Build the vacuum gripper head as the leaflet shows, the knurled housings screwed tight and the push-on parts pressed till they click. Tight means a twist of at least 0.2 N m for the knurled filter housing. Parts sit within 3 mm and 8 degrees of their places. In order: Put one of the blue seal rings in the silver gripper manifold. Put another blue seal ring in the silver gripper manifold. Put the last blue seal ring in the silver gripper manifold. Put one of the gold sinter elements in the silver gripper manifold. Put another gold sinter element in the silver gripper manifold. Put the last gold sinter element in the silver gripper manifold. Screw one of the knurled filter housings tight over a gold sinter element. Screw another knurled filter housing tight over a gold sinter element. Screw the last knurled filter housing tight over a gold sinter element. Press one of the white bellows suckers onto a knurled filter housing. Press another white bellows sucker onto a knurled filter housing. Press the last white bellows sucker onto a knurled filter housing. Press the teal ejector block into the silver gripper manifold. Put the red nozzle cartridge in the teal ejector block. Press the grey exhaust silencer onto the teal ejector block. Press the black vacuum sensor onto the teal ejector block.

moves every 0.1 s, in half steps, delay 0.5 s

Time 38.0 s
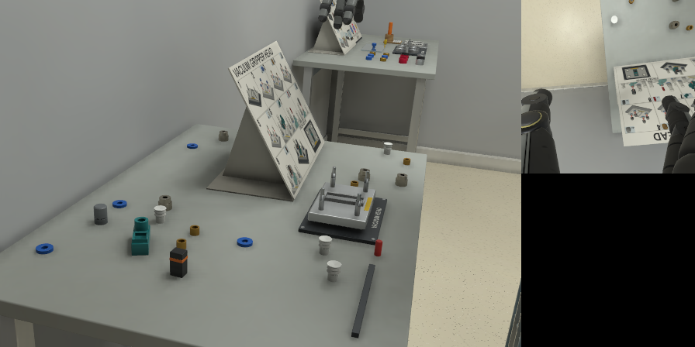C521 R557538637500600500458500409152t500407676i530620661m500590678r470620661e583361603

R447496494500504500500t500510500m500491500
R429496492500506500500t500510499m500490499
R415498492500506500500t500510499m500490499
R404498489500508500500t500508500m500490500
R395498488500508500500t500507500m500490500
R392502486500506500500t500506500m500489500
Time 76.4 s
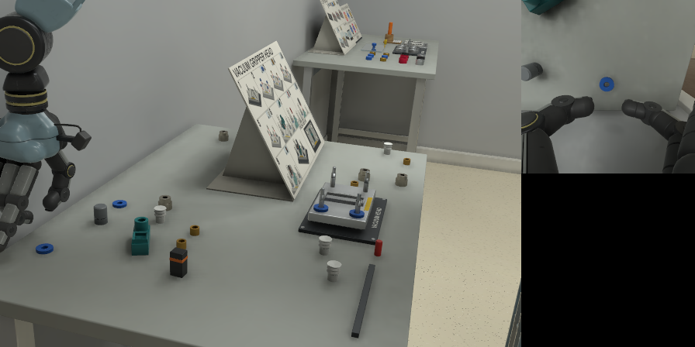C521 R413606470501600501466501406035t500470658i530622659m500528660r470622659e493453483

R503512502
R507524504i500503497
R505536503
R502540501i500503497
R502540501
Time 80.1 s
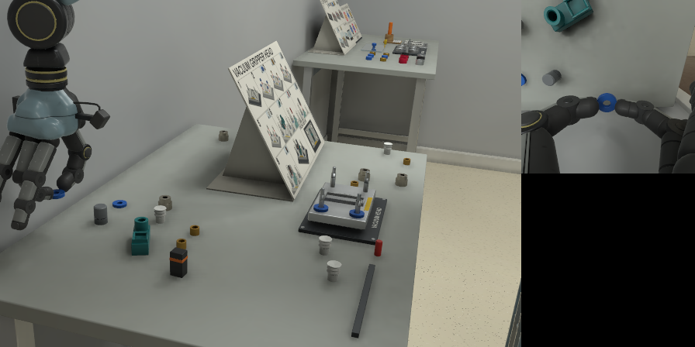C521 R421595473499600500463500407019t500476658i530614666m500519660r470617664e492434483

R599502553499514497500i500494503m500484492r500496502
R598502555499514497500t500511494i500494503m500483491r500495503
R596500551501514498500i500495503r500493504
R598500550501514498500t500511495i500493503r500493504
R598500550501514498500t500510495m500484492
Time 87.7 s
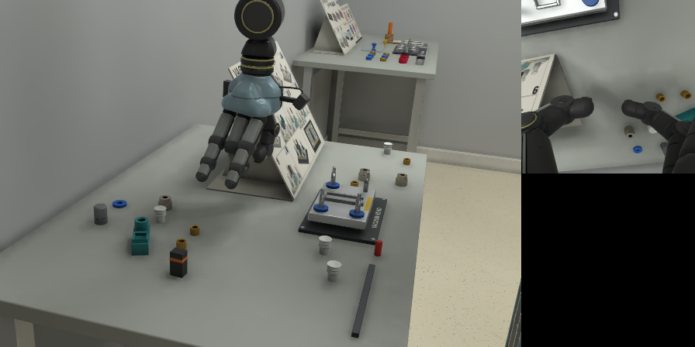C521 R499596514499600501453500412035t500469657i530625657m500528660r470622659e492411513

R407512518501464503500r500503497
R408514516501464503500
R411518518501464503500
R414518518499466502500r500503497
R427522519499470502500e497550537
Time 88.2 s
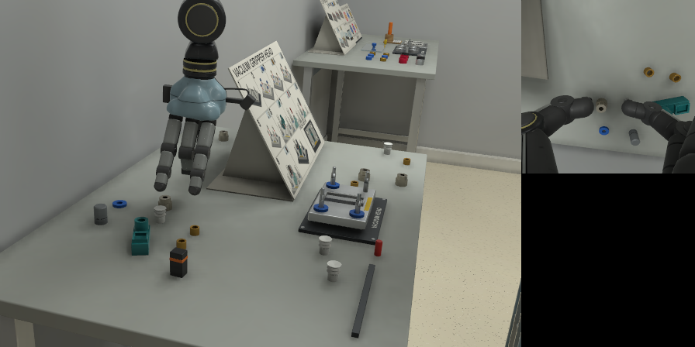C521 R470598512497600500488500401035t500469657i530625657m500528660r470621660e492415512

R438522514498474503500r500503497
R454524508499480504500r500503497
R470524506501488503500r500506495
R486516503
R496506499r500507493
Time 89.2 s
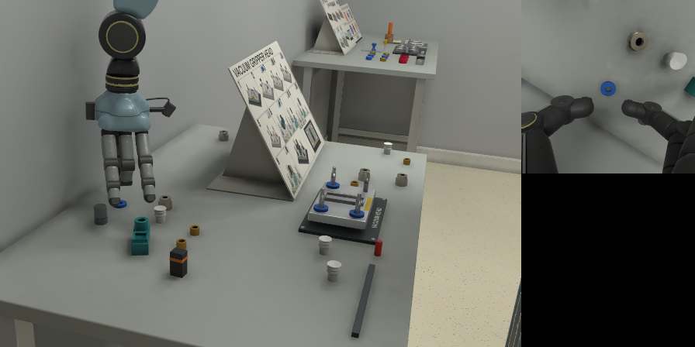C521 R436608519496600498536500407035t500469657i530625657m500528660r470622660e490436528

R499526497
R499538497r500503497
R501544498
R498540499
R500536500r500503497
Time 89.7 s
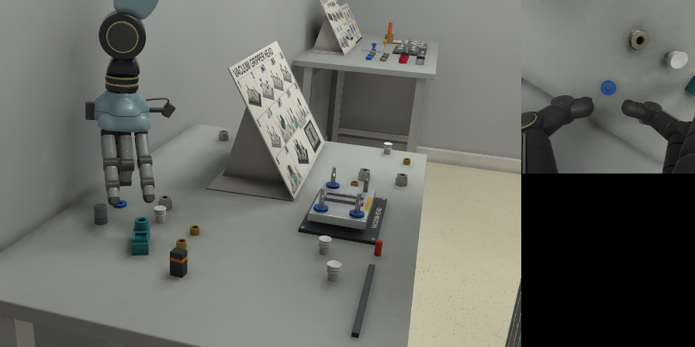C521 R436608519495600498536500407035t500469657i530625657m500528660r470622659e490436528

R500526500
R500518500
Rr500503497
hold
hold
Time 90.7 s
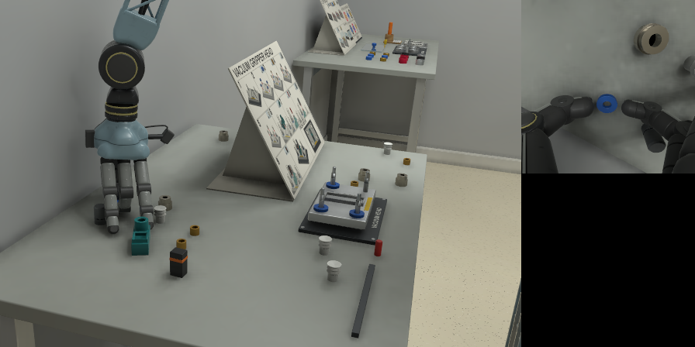C521 R435621518495600498536500407035t500469657i530625657m500528660r470619662e490449528

Rt500503498i500494505m500493496r500499500
Rt500502499i500494505m500497499
Rt500501500i500494505m500498500
R499500502r500502498
R499496502t500502500i500496503m500497500r500503497
R501488503
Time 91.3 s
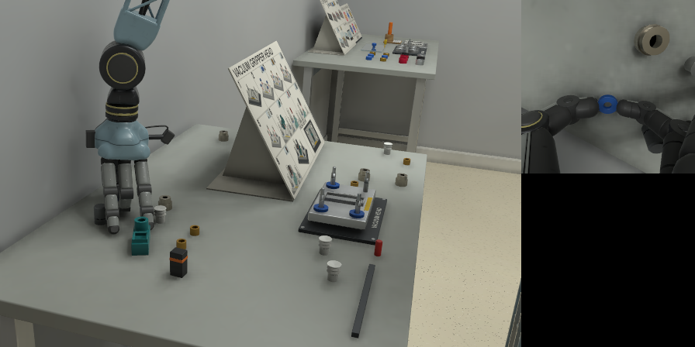C521 R435621519495600498536500407021t500476657i530623658m500520659r470620661e490449528

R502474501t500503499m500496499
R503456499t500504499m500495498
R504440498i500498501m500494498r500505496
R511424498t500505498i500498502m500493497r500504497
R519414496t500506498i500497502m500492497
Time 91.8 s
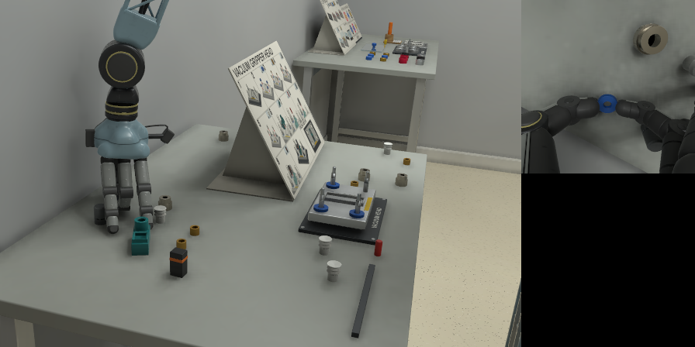C521 R435621518495600497536499407019t500477657i530619662m500520659r470615665e491449528

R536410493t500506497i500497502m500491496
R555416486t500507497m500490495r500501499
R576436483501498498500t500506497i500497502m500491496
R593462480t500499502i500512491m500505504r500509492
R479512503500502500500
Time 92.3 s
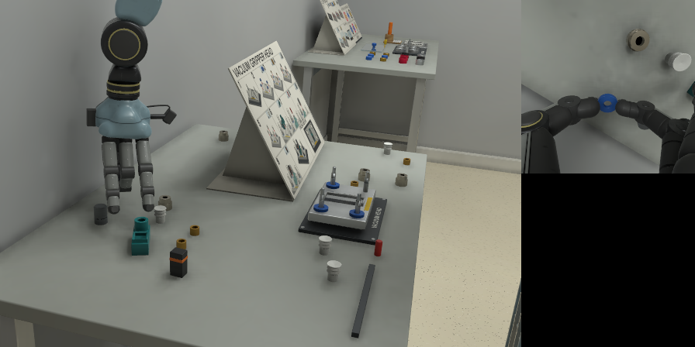C521 R436609518495600498536500407019t500477658i530615664m500520660r470615665e490435528

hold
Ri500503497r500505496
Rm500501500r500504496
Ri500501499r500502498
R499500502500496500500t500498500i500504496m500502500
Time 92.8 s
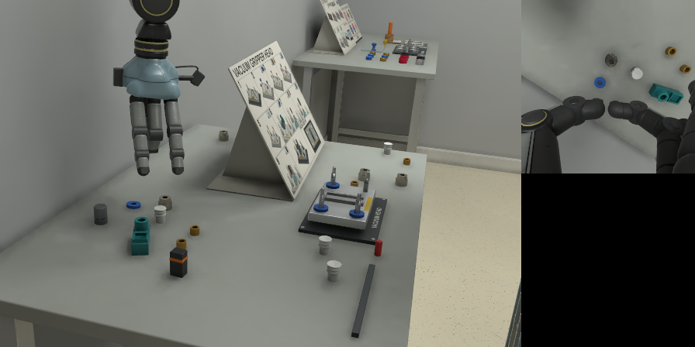C521 R452590515494600498537501407004t500484655i530614665m500511656r470616665e493412523

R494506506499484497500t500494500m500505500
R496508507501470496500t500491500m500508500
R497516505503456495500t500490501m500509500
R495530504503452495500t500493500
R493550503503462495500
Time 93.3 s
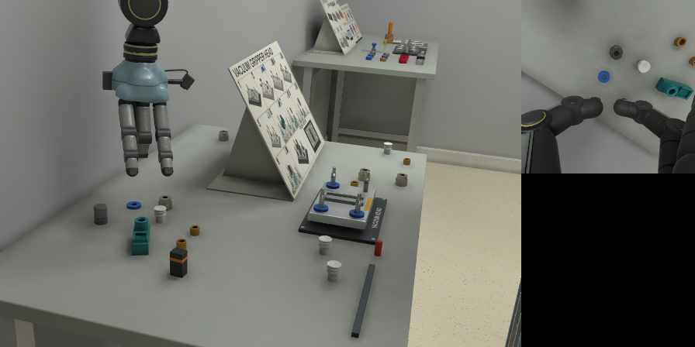C521 R445593516494600498536500407013t500481658i530621660m500517660r470625657e492417526

R496560502502476497500
R500554500500488500500
R500538500
R500518500
R500506500502500501500
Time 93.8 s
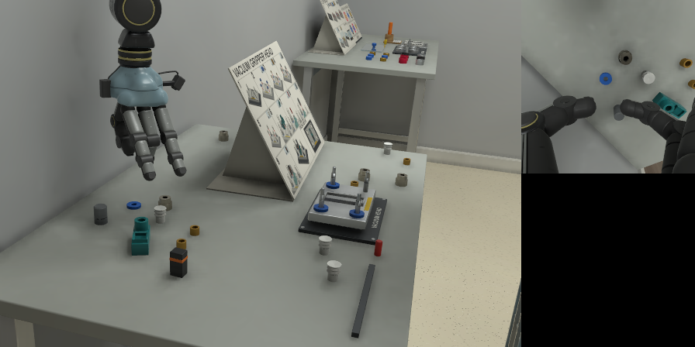C521 R443597517498600499561500421032t500471658i530622659m500527660r470625657e492423531

hold
hold
R497510501
R496524499
R498538499
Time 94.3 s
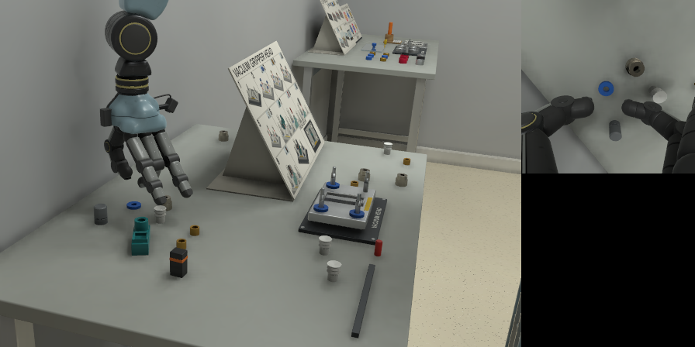C521 R443608517500600499570499429035t500470658i530622659m500528660r470625657e491435532

R498542499
R500540500
R500534500
R502524501
R502516501e499512490
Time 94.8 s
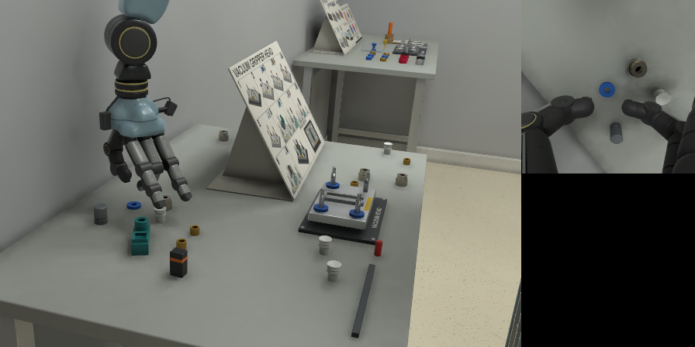C521 R443611517500600500570500429035t500470658i530622659m500528660r470625657e491437531

R500508500
hold
hold
R501500503
hold
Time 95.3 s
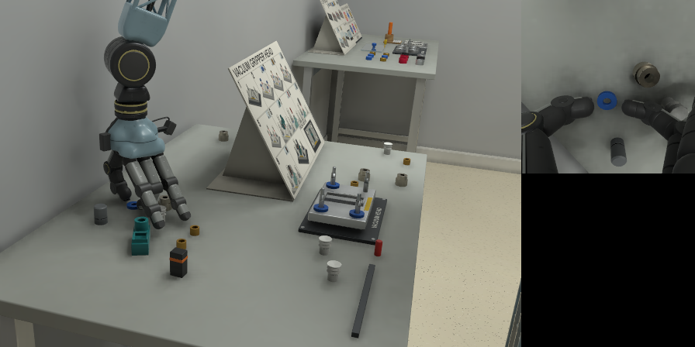C521 R442620517500600500570500429035t500470658i530622659m500528660r470625657e491447531

hold
R502502501t500506500i500502498m500496500
Rt500507500m500495500
R501502503m500495500
R501502503i500503497m500495500
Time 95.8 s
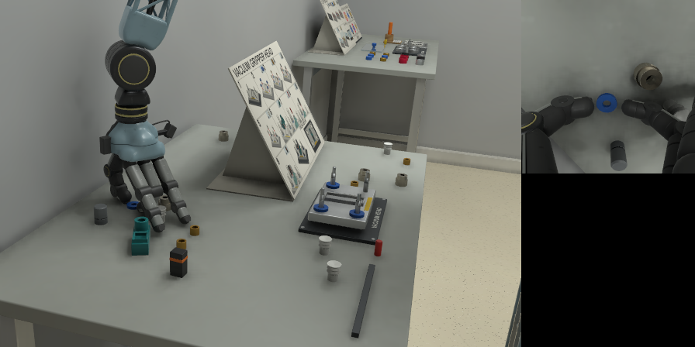C521 R442621517500600500570500429035t500470658i530622659m500528660r470625657e491447529

Rm500495500
Rt500497500m500499500
Rt500500499i500502498m500496498r500497502
Rt500502499i500501499m500495498r500495504
R500500500r500495504
R500496500t500503499i500499500r500496503
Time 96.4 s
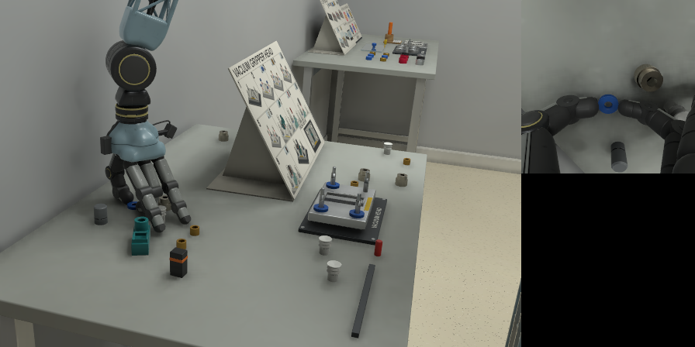C521 R442621518500600500570500429023t500476658i530621660m500523660r470625657e491447530

R500490500t500503499r500497503
R500486500t500503499r500498502
R500482500t500504499m500496499r500498502
R500480500i500504497m500495499r500497502
R500478500t500505498m500494498r500497502
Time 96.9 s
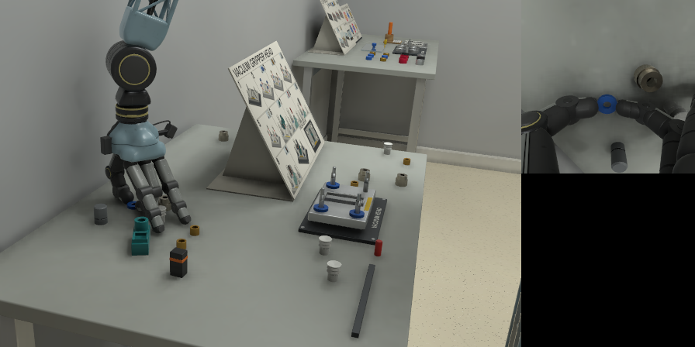C521 R443621518500600500570500429021t500475657i530621661m500520659r470621660e491447530

R500480500t500505498i500503497m500492497r500497502
R500488500t500506497i500501499m500491496r500497502
Ri500499501r500496503
Rt500507497i500495504m500490495r500496503
Ri500495504m500489495r500495503
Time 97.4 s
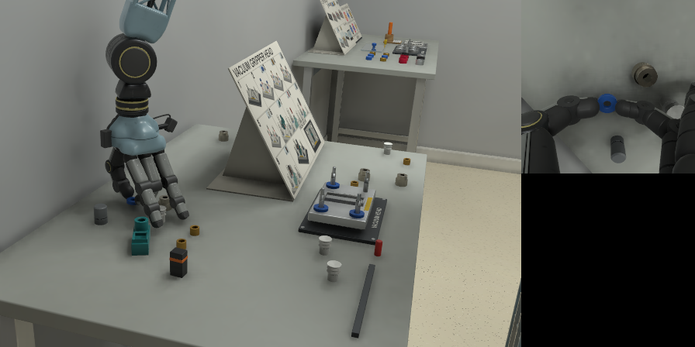C521 R443618518500600500570500429019t500477657i530615665m500519660r470617663e491444530

R500496500t500508496i500497502m500488494r500495503
R502486501i500498501m500487494r500494503
R502472501t500509496i500497502r500494503
R504452501i500494504m500486493r500494504
R507436500t500510495i500492505m500485492r500494503
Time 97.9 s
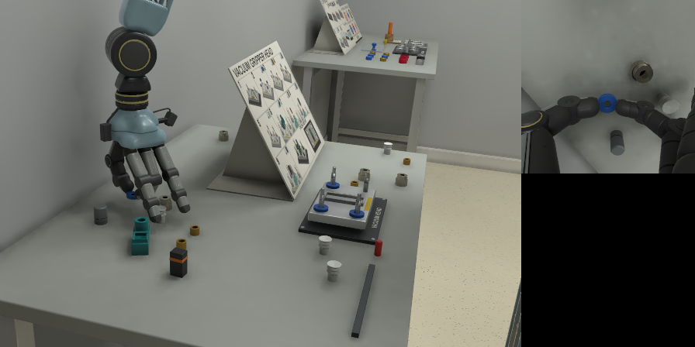C521 R443615518500600500570500429019t500477658i530617664m500519660r470612667e490441530

R521422497t500509495m500486493r500494503
R541416496t500508496i500494503m500487494r500494503
R568426492i500495503
R590444490i500494503m500488494
R606470488t500507496i500495502r500498501
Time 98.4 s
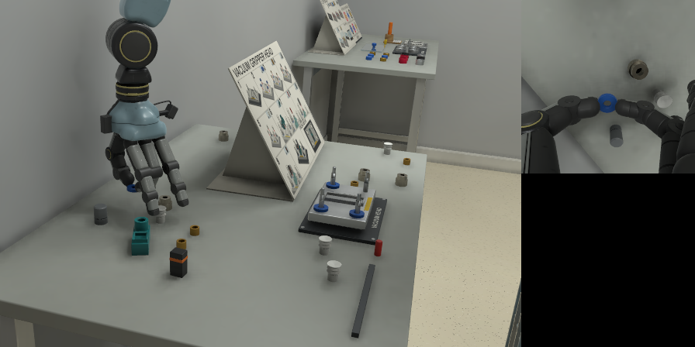C521 R443610518499600500570500429019t500477658i530611668m500519660r470603672e491435530

R611488487m500489494
R615500489i500497501m500489495
R615500489i500497501
R617500493
R616500498
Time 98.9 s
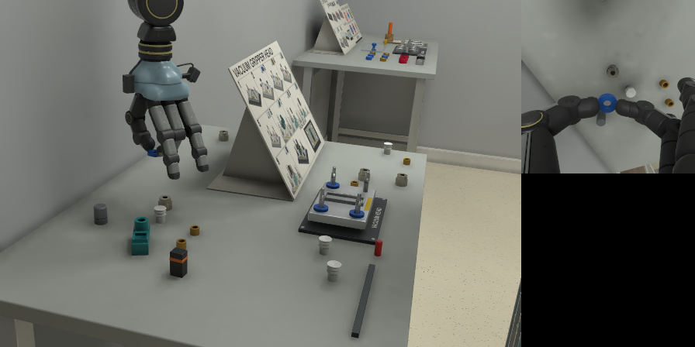C521 R456591516499600500570501429019t500477658i530601674m500519660r470596676e493412527

R615500504t500507497m500490495e499504447
R615502511e498512453
R614502520
R613502524
R611500528501500498500
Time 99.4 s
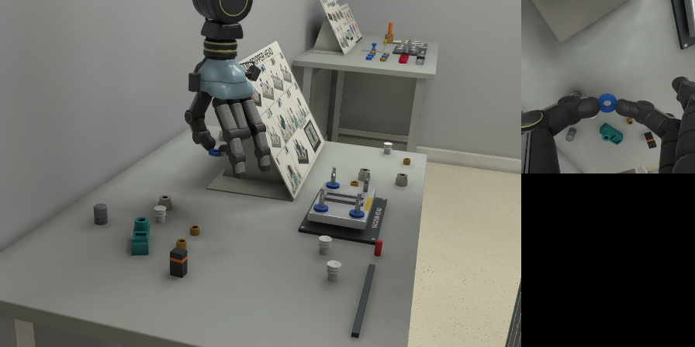C521 R486590514499600500570501429019t500477658i530595676m500519660r470595676e494405511

R610500529
R611500532e492548494
R608500535e490556501
R607504537e488568507
R602510534
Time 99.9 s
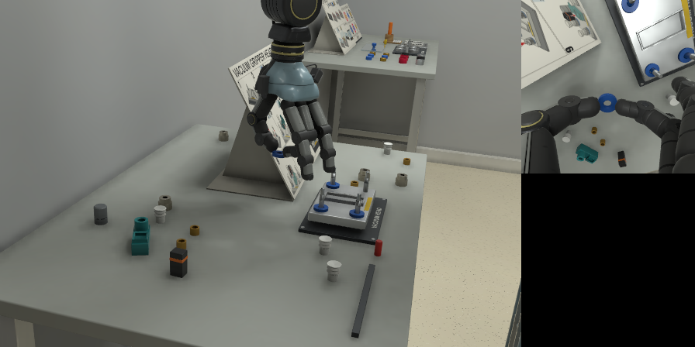C521 R515590517499600500570500429019t500477658i530595676m500519661r470595676e494409499

R588520527
R567530522
R540536512
R517538504
R503524499
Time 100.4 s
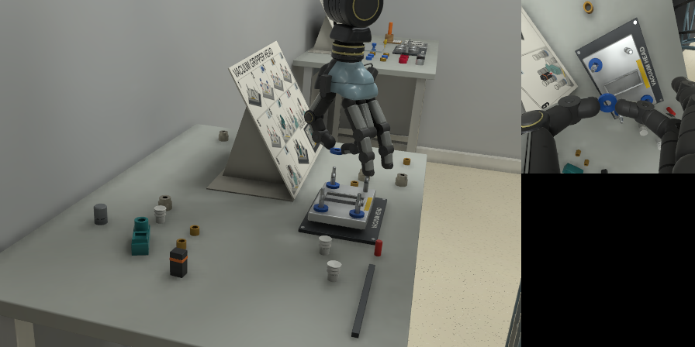C521 R544590525500600500570500429019t500477658i530595676m500519661r470595676e491422497

Rt500506497
hold
R500500500
hold
R500504500
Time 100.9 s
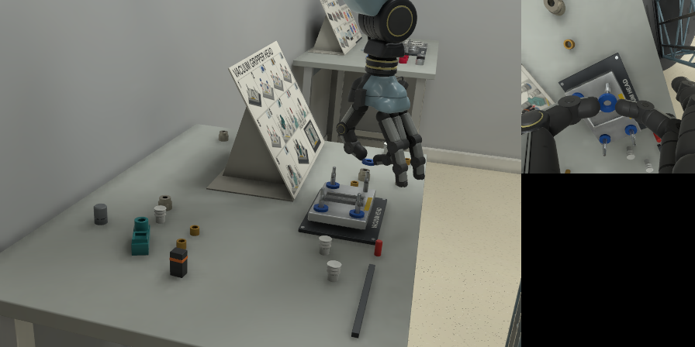C521 R558597530500600500570500429019t500477658i530595676m500519661r470595676e490441498

R499508502
R501510503
R502510501
R502512501
R500512500
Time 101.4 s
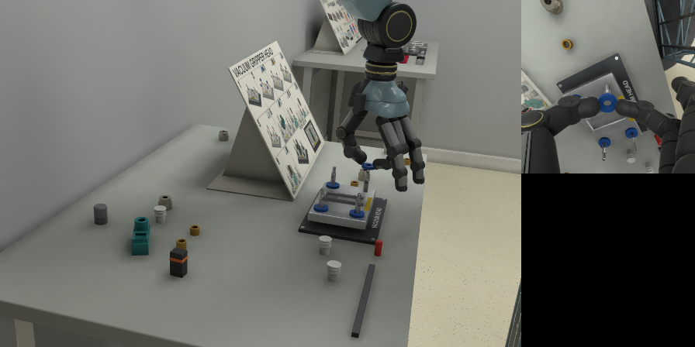C521 R558599530500600500570500429019t500477658i530595676m500519660r470595676e490442498

R500512500
R500512500
R500512500
R500510500
R500510500
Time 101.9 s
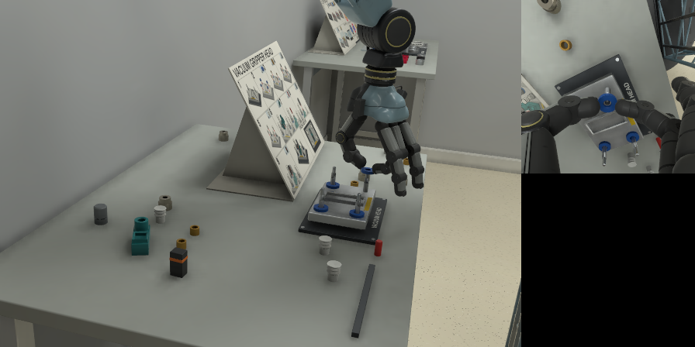C521 R558602530500600500570500429019t500477658i530595676m500519660r470595676e490445498

R500512500
R500512500
R502512501
R502510501
R500510500e499506509
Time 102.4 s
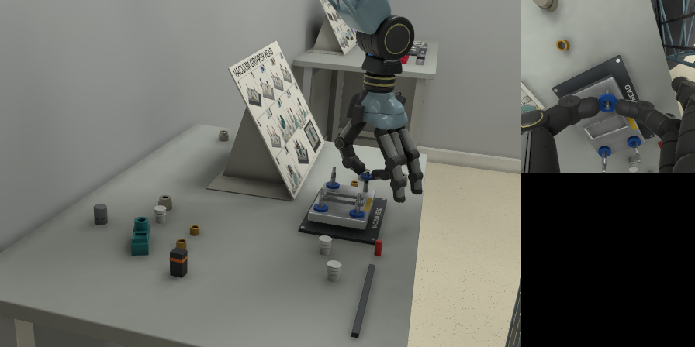C521 R558605530500600500570500429019t500477658i530595676m500519660r470595676e490447498

R500510500e501508510
R500512500e501510503
R500512500
R500512500
R502510501
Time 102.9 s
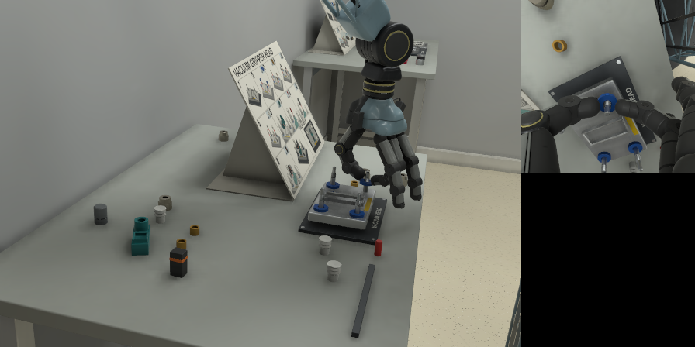C521 R558608530500600500570500429019t500477658i530595676m500519660r470595676e490451498

R502510501
R500506500
hold
hold
Rt500503498m500495498
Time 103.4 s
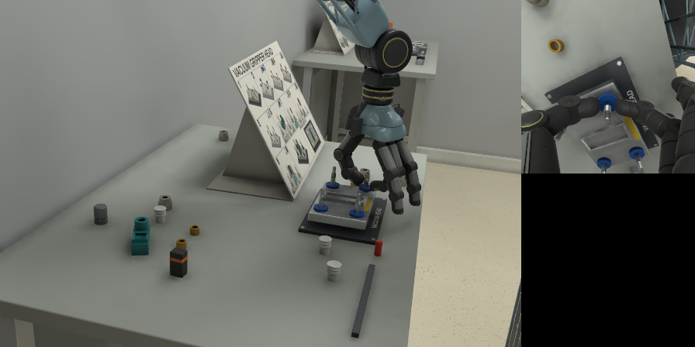C521 R558611530500600500570500429019t500477658i530595676m500519660r470595676e490453499

R500498500t500500499m500499500
Rt500499500m500501500
Rt500499500
Rt500498500m500502500
R500496500t500496500i500513493m500505500r500514493
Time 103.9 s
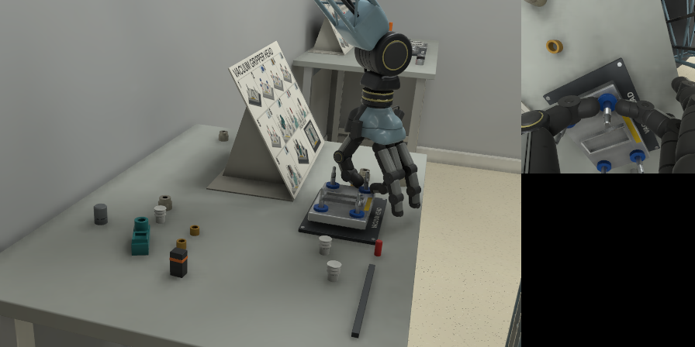C521 R558612530500600500570500429019t500477658i530595676m500519660r470595676e490454499

R500486500t500496500i500520489m500506500r500517491
R500474500r500520487
R502456501i500514490r500514490
R498444499i500512491r500513490
R479438484500502500500
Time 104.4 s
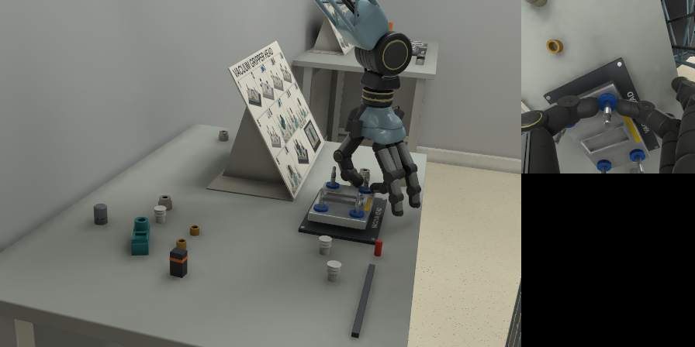C521 R558611530500600500570500429020t500476658i530595676m500520661r470595676e490454499

R458446465498504499500i500505496r500505496
R435466445498508499500i500502498r500502498e505408477
R419486437498510499500i500501499e509422475
R406496438498510499500e510430481
R400498444498508499500r500504497e509434497
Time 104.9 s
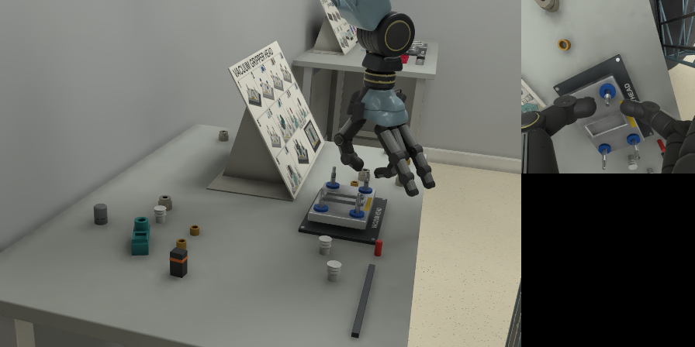C521 R558601530500600500570500428030t500473658i530621660m500526661r470621660e490446498

R396498451500510500500e508440506
R397500453500510500500r500503497
R395500455498510499500
R396500458498510499500
R394498461498510499500
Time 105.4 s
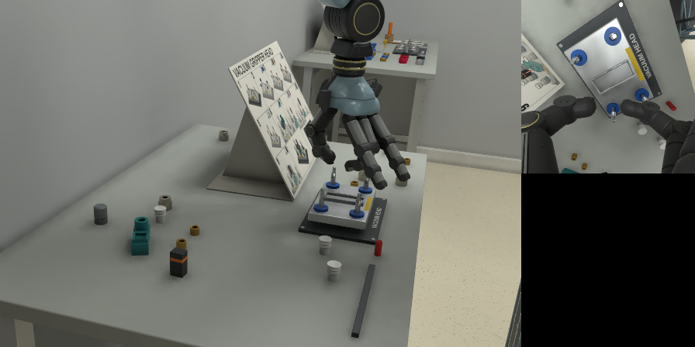C521 R539595516500600499564499424030t500472658i530625657m500526661r470621660e491425492

R396500462498510499500
R394500461497508501500
R395504460497508501500
R400512463498510499500
R408524466500510500500
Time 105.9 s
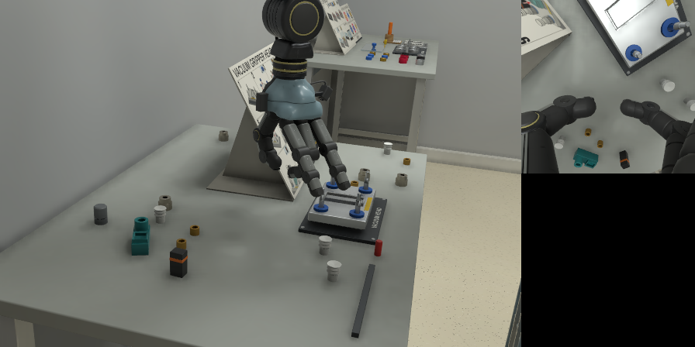C521 R511595504501600499557498418030t500472658i530625657m500526661r470625657e493413495

R427538473499506502500
R450550481499504502500
R474550492
R492542497
R500524500499500502500
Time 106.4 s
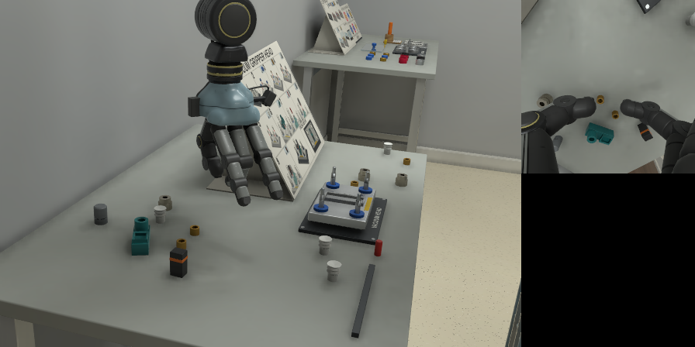C521 R485597494502600498550497413030t500472658i530625657m500526661r470625657e493412500

R502508501
hold
hold
R500512500
R499526502
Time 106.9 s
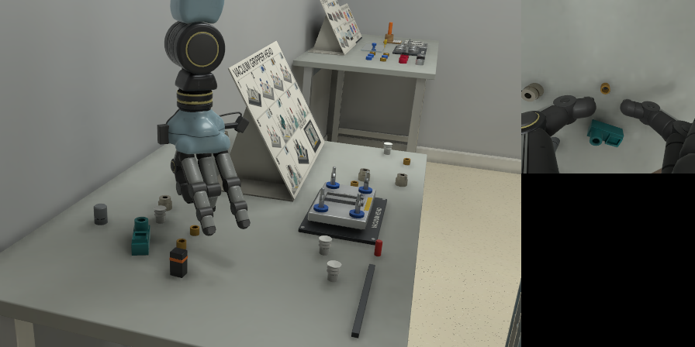C521 R475607490502600497548497412030t500472658i530625657m500526661r470625657e490424500

R501536503
R499538502
R502538501
R501534503
R502524501
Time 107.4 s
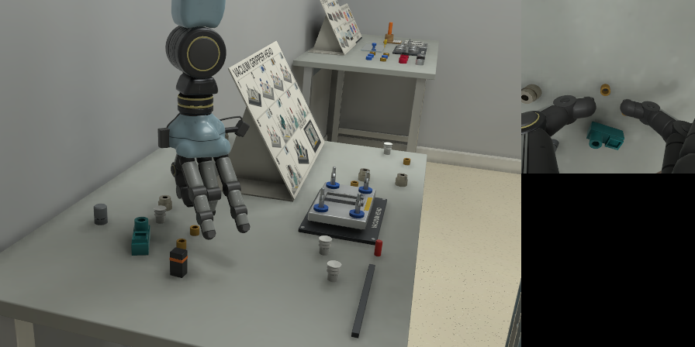C521 R475610490502600497548497412030t500472658i530625657m500526661r470625657e490426500

R500514500
R500506500
R502504501
hold
hold
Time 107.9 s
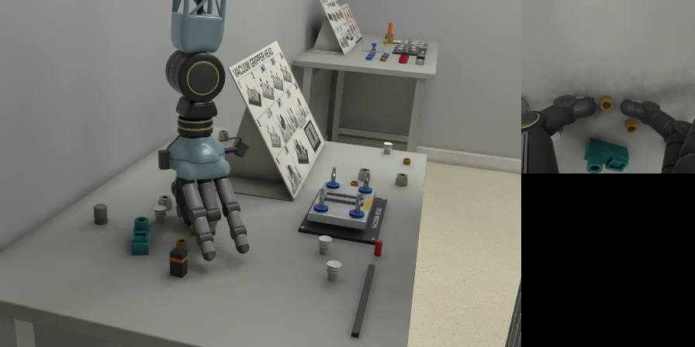C521 R475620491502600497548497412030t500472658i530625657m500526661r470625657e490435501

R501500498t500502500m500498500
Rt500505500m500494500
Rt500508500m500491500
Rt500509500m500494499
Rt500503500m500494499
Rt500502500
